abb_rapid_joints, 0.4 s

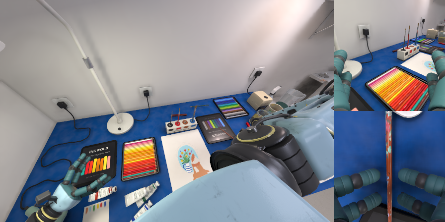R joints 34 112 -106 101 111 -21 -123, 102 -583 3, -2 0 -100, -7 100 0, 20, tips 19 -18 109, 19 18 109, -19 18 109, -19 -18 109. L joints -27 50 -9 119 142 -41 -17, 366 117 193, 38 -93 0, -93 -38 0, 112, tips 19 66 131, 19 -66 131, -19 -66 131, -19 66 131. Torso joints 699. Base. Head -34 49. Camera 115 -45 657, 54 -37 -75, -56 -83 0
T_ROB_R: MoveAbsJ [33.6,111.5,-106.3,100.6,110.9,-21.0,-122.6], vmax, fine, tool0;
T_ROB_R: g_MoveTo 19.7;
T_ROB_R: Set_thumb [18.6,-18.0,109.0];
T_ROB_R: Set_index [18.6,17.9,109.4];
T_ROB_R: Set_middle [-18.6,18.1,108.8];
T_ROB_R: Set_ring [-18.6,-17.9,109.1];
T_ROB_L: MoveAbsJ [-26.7,50.3,-8.6,119.4,141.6,-41.2,-17.3], vmax, fine, tool0;
T_ROB_L: g_MoveTo 111.7;
T_ROB_L: Set_thumb [18.6,66.0,131.1];
T_ROB_L: Set_index [18.6,-66.1,131.0];
T_ROB_L: Set_middle [-18.6,-66.1,131.1];
T_ROB_L: Set_ring [-18.6,66.1,131.1];
Set_torso [699.1];
Set_base [0.0,0.0,0.0];
Set_head [-34.3,48.8];

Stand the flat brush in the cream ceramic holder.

T_ROB_R: MoveAbsJ [33.6,112.1,-105.8,101.1,110.7,-21.5,-122.5], vmax, fine, tool0;
T_ROB_R: g_MoveTo 19.4;
T_ROB_R: Set_thumb [18.6,-17.4,109.2];
T_ROB_R: Set_index [18.6,17.5,109.2];
T_ROB_R: Set_middle [-18.6,18.3,108.5];
T_ROB_R: Set_ring [-18.6,-17.3,108.9];
Set_base [-0.1,-0.1,0.0];
